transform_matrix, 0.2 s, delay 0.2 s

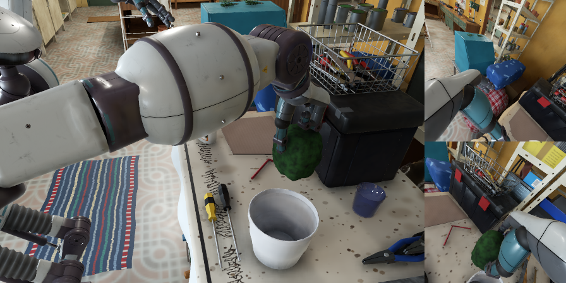R 840 -305 255, 1 0 -100, 92 39 1, 51, tips 21 13 153, 22 112 155, 8 56 78. L 571 299 365, 59 -47 -65, -48 -86 17, 119, tips 21 13 152, 30 -130 154, 6 -130 154. Camera 557 -824 648, 14 80 -58, 99 -17 0
right matrix: -0.390 0.921 0.006 0.840 0.921 0.390 0.003 -0.305 0.000 0.006 -1.000 0.255; gripper: 0.051; thumb: 0.021 0.013 0.153; index: 0.022 0.112 0.155; middle: 0.008 0.056 0.078
left matrix: 0.643 -0.484 0.594 0.571 -0.213 -0.858 -0.468 0.299 0.736 0.174 -0.655 0.365; gripper: 0.119; thumb: 0.021 0.013 0.152; index: 0.030 -0.130 0.154; middle: 0.006 -0.130 0.154

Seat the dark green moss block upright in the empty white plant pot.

right matrix: -0.391 0.921 0.003 0.815 0.921 0.391 0.001 -0.357 0.000 0.003 -1.000 0.263; gripper: 0.036; thumb: 0.022 0.030 0.152; index: 0.023 0.096 0.156; middle: 0.009 0.056 0.078
left matrix: 0.643 -0.483 0.594 0.571 -0.213 -0.858 -0.467 0.299 0.736 0.173 -0.655 0.365
